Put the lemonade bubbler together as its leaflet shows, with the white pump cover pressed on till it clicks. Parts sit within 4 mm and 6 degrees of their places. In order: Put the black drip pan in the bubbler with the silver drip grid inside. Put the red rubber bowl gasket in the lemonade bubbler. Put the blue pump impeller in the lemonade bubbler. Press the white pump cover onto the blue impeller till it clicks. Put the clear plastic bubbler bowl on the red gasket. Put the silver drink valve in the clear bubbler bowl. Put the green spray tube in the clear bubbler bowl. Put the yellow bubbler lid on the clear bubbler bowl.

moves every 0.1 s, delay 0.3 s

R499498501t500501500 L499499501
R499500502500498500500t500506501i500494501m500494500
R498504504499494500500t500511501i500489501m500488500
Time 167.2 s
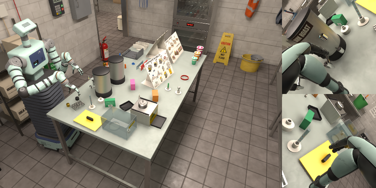C538 R354775605500600500596500473081t513490603i518589604m503589605e273742567 L341776688500600500404500528081t513510603i518411604m503411605e286789728

R497508507499490500500t500515501i500488501m500488500
R496510509499486500500t500513500i500489500m500488500
R495512510499484500500t500511500i500489500m500488500
R495513511499483500500t500512500i500489500m500488500
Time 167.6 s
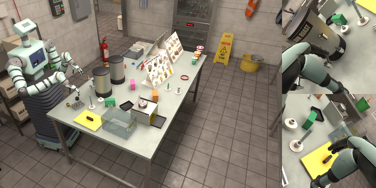C538 R354777607500600499598500481067t513500605i518579606m503580605e272743567 L341776688500600500404500528081t513510603i518411604m503411605e286789728

R495513511499483500500t500512500i500489500m500488500
R495513510499483499500t500505500i500493500m500495500
R495514510499483499500t500503500i500494500m500495500
R496513511499483500500t500499500i500499500m500499500
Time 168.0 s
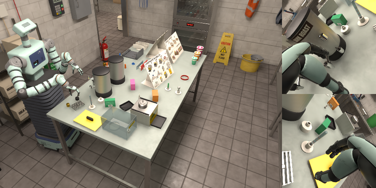C538 R352784611500600497600500507039t513514605i518566606m503566605e269746567 L341776688500600500404500528081t513510603i518411604m503411605e286789728

R496513511499483500500t501510498i500493498m500496499
R495514510499483499500t500502500i500498500m500498500
R495515510499483499500t500509498i500493498m500497499
R495515511499483500500t501518495i499488497m500493498
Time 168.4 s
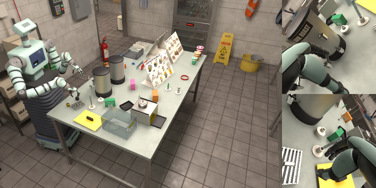C538 R351790615502600496594500533031t513517604i518560605m503562605e268749567 L341776688500600500404500528081t513510603i518411604m503411605e286789728

R495516511499483499500t500498500i500502500m500500501
R495517511499483499500m500501501
R495519510499483499500
R496521509499484499500
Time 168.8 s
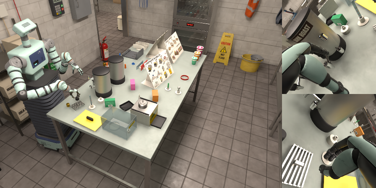C538 R349798620504600495582500557010t514531602i517551603m503556604e267751568 L341776688500600500404500527081t513510603i518411604m503411605e286789728

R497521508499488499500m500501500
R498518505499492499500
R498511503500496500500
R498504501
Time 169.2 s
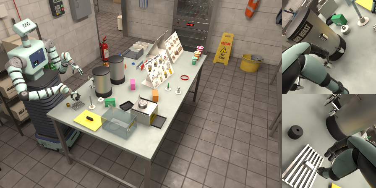C538 R348809623507600494566500575028t513519604i518559605m503559605e268755571 L341776688500600500404500527081t513510603i518411604m503411605e286789728

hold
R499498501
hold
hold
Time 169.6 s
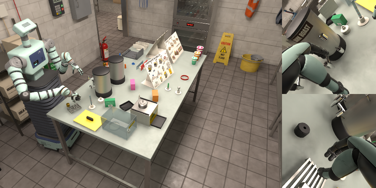C538 R347811624507600495564500577028t513519604i518559605m503560605e268756572 L341776688500600500404500528081t513510603i518411604m503411605e286789728

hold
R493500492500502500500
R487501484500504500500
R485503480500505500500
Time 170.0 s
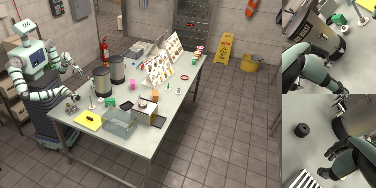C538 R347811623507600495565500576028t513519604i518559605m503560605e268756572 L341776688500600500404500527081t513510603i518411604m503411605e286789728

R485505480500505500500
R490509487
R495513495500501500500
R498513499
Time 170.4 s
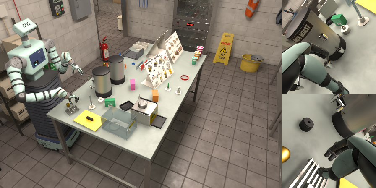C538 R341813615507600494570500572028t513519604i518559605m503560605e260756567 L341776688500600500404500528081t513510603i518411604m503411605e286789728

R500511501
R499507501499500500500
Rt500501501
hold
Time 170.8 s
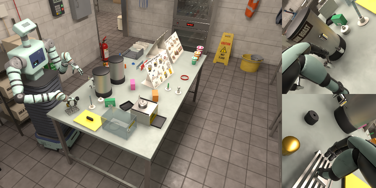C538 R340818614507600494570500571029t513518604i518559605m503560605e259758568 L340776688500600500404500528081t513510603i518411604m503411605e286789728

hold
R501509498t502501501
R502511497t502501501
R502513496t502501501
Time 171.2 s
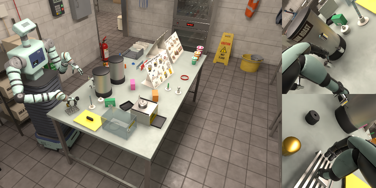C538 R340818614506600493570501571029t512519604i518559605m503560605e259758568 L340776689500600500404500528081t513510603i518411604m503411605e286789728

R502514495
R502515496
hold
Rt499500501
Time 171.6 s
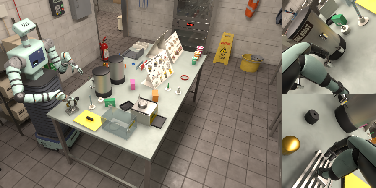C538 R340818613506600492571501571028t514519604i518559605m503560605e260758568 L340776689500600500404500528081t513510603i518411604m503411605e286789728

R501515497
Rt498498500i500494500m500494500
Rt498500501i501491501m500487499
Rt499512500i500490500m500487498
Ri500489499m500487497
Rt499512501i499490498
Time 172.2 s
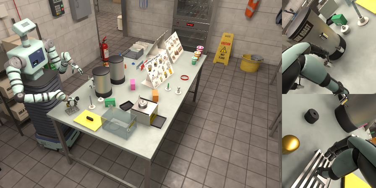C538 R341818613506600492571501571025t514519604i518557605m503557605e260758568 L340776689500600500404500527081t513510603i518411604m503411605e286789728

L504500498
hold
Ri500498499
hold
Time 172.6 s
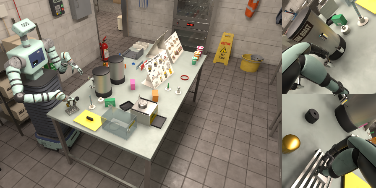C538 R340817613506599492571501571008t515523605i518544604m503543603e260757568 L339776689500600500404500528081t513510603i518411604m503411605e286789728

hold
hold
hold
Rt499509498
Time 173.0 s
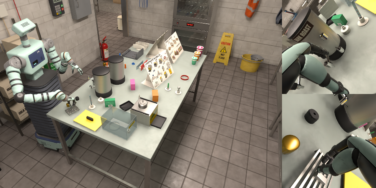C538 R340817613506600492571502571006t515523606i517541603m503542602e260757568 L340775689500600500404500527081t513510603i518411604m503411605e286789728

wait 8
Rt497504498i500512502m500511503
Rt497498498i500517503m500516503
Rt497497497i500516502m500516502
Rt497497498
Rt496498499
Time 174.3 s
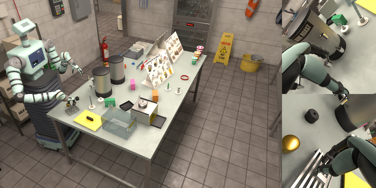C538 R340818613506600492571502571016t515522605i518550605m503550605e260757568 L340776689500600500404500527081t513510603i518411604m503411605e286789728

Rt496498500
R501513497t496499501i500501500
R502514492t496498502
R504515488t495498503
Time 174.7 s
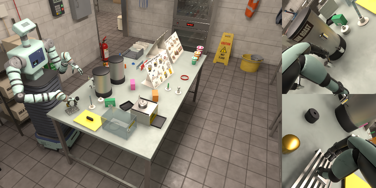C538 R340818613506600492571501571027t514519602i518559605m503559605e260758568 L340776689500600500404500527081t513510603i518411604m503411605e286789728

R504514487t493496504
R504513489t491494504
R503513492t490490505
Rt490487504
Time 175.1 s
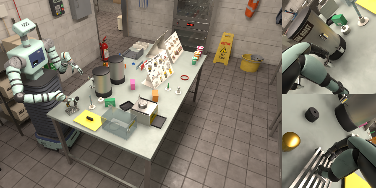C538 R341818611506600493571501571022t517525601i518560606m503559605e259757568 L339775689500600500404500527081t513510603i518411604m503411605e286789728

Rt491485504
Rt492483503
Rt492481503
R502516494t493480503
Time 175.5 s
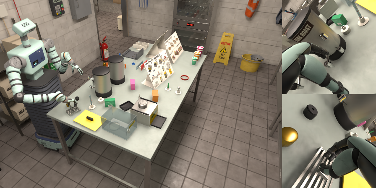C538 R341818610507600493571500571018t513529602i518560606m503559605e259757568 L340776689500600500404500527081t513510603i518411604m503411605e286789728

R502518493t493479503
R501520492t492478503
R501522491t492476502
Rt492474502
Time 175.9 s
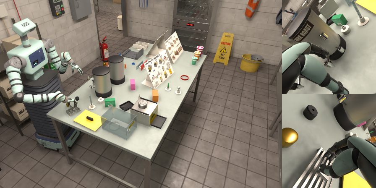C538 R341818610507600493571500571019t513528603i518560606m503559605e259757568 L340775689500600500404500527081t513510603i518411604m503411605e286789728

R504502496i500499500m500499500
Rt492472502
Rt497484500
Rt504502500
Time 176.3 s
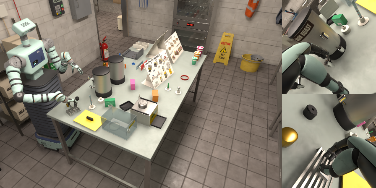C538 R342818609506600492570501571029t509518605i518560606m503559605e260756567 L340776689500600500404500527081t513510603i518411604m503411605e286789728

Rt505508500
R496502501501500499500t507511500
Rt506499500i500496500m500495500
Rt503495499i500489499m500488499
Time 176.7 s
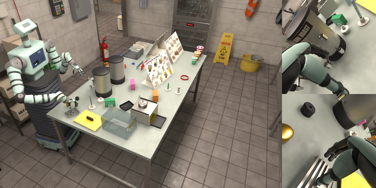C538 R343818608506600493570501571041t505505605i518559606m503559605e260756567 L341776688500600500404500528081t513510603i518411604m503411605e286789727

Rt503506499i500489499m500488498
R499498502t503522499i500488498m500488497
Rt503523500i500491498
Rt502521499
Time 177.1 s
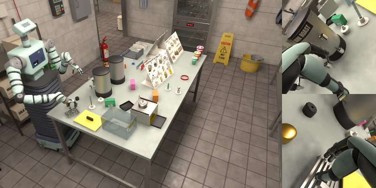C538 R343819608506600494570500571029t512508605i518550605m503549604e259757567 L341776688500600500404500528081t513510603i518411604m503411605e286789727

hold
hold
hold
Rt501503499
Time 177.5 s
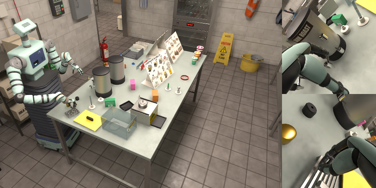C538 R342819609507600494570500571000t515531605i518542603m503542602e259757567 L341776688500600500404500528081t513510603i518411604m503411605e286789727

hold
hold
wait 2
R499498502
hold
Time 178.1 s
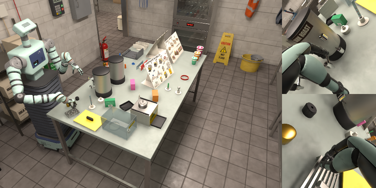C538 R342819609507600494570500571000t515534604i518543604m503542602e259757567 L341776688500600500404500527081t513510603i518411604m503411605e286789727

R499498501
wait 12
Rt498493500i500509502m500510503
Rt498487500i500515502m500516503
Rt498486500i500515501m500516503
hold
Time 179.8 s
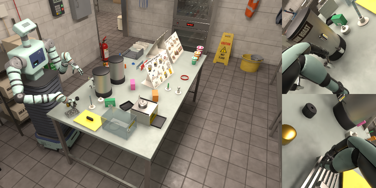C538 R342819609507600494570500571000t515533604i518544604m503544603e259757567 L341776688500600500404500527081t513510603i518411604m503411605e286789727

hold
hold
hold
hold
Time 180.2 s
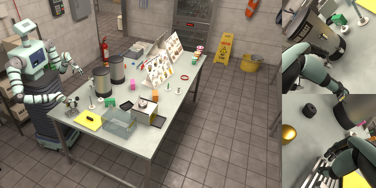C538 R342819609507600494570500571027t513519604i518559605m503559606e259757567 L341776688500600500404500527081t513510603i518411604m503411605e286789727

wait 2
R498489501
R497481502
R496480502
R497483502
R498490501
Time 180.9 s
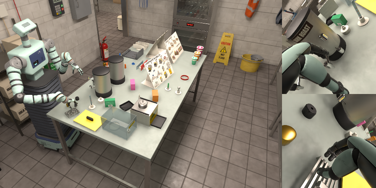C538 R342816609507600494570500571028t513519604i518559605m503559606e259755566 L341776688500600500404500527081t513510603i518411604m503411605e286789727

hold
R500498501
hold
hold
